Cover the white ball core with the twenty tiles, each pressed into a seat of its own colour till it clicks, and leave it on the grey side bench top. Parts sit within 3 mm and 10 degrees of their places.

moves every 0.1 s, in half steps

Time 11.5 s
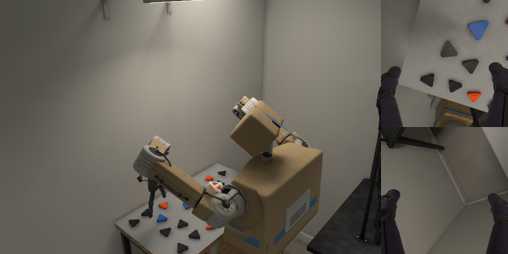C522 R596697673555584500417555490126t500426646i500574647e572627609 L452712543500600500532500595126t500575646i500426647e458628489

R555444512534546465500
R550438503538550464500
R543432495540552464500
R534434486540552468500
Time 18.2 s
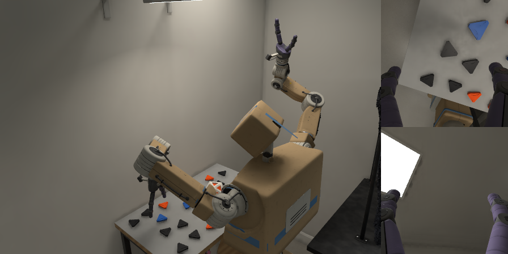C522 R604535608491412453533542415126t500425646i500574647e647626618 L452712543500600500532500595126t500575646i500426647e459628490

hold
hold
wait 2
R498498498500502500500
R494500501498510500500
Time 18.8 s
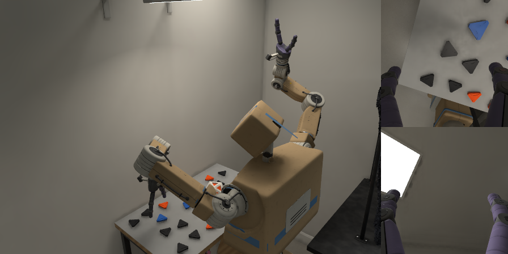C522 R604535608491412453531542415126t500425646i500574647e647626618 L452712543500600500532500595126t500575646i500426647e459628490

R489504509498518498500
R484508516498528496500
R479514524499536494500e521508492
R476522536497544492500e527510489
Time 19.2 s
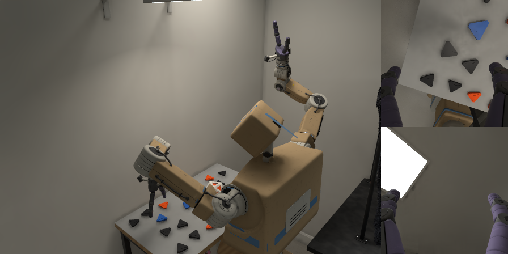C522 R600538613478412458514540409126t500425646i500574647e650628617 L452712543500600500532500595126t500575646i500426647e459628490

R473530547497550490500e529516489
R471542559497556488500e531524493
R470556571498558486500e533530494
R467570581500560482500e535536492
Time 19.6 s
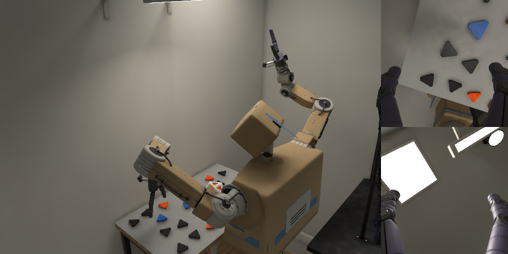C522 R594547625460413471484538409126t500425646i500574647e658633615 L452712543500600500532500595126t500575646i500426647e459628490

R464586587501560476500e533540494
R462604590501556472500
R456622588503552468500e526550499
R447638577506546464500e522554502
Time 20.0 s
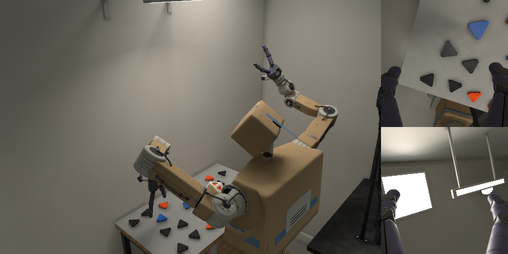C522 R583573648434425493455547424126t500425646i500574647e664643614 L452712543500600500532500595126t500575646i500426647e459628490

R437652562508536463500e516554504
R427664544507522458500e507552509
R416672529501510458500e498554516
R410678514489498457500e494550515
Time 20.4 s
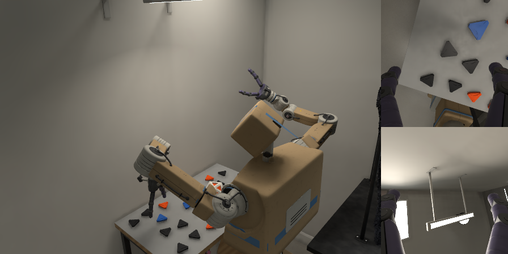C522 R566609657415447502460561431126t500425646i500574647e666654615 L452712543500600500532500595126t500575646i500426647e458628490

R407688502473488453500e492544515
R415688489457484453500e493534513
R420696475443482452500e491530513
R432696462437482449500e486526515
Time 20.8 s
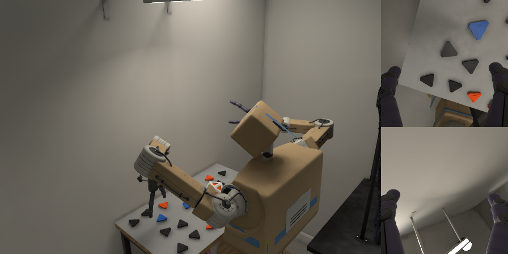C522 R548650655402479503488543410126t500425646i500574647e664662618 L452712543500600500532500595126t500575646i500426647e458628490

R447686450439482449500
R463680436443484450500
R478666425449486450500
R491652419455486451500e487516511
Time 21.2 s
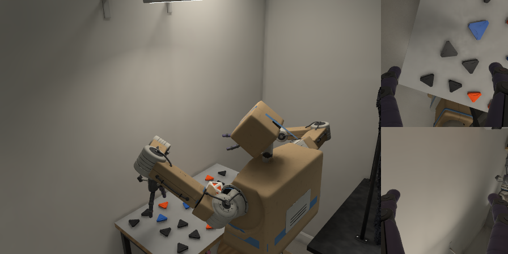C522 R541685643401510495506509401126t500425646i500574647e662666621 L452712543500600500532500595126t500575646i500426647e459629490

R501632420461488453500e487514513
R511616421466488458500e487514513
R518598428472490463500e489512511
R523580436477492467500e491508509
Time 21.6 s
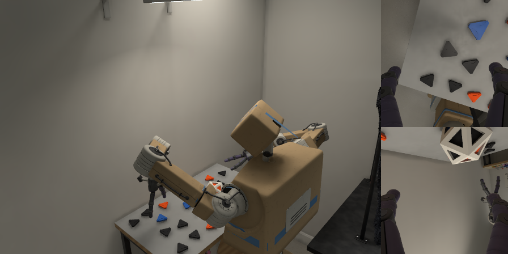C522 R544714625410538480512478403126t500425646i500574647e660669622 L452712543500600500532500595126t500575646i500426647e458628490

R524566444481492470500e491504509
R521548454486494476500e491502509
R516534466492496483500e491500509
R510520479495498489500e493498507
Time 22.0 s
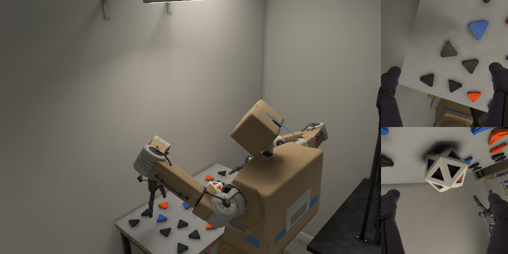C522 R548724616417549473511468406126t500425646i500574647e659669623 L452712543500600500532500595126t500575646i500426647e458628490

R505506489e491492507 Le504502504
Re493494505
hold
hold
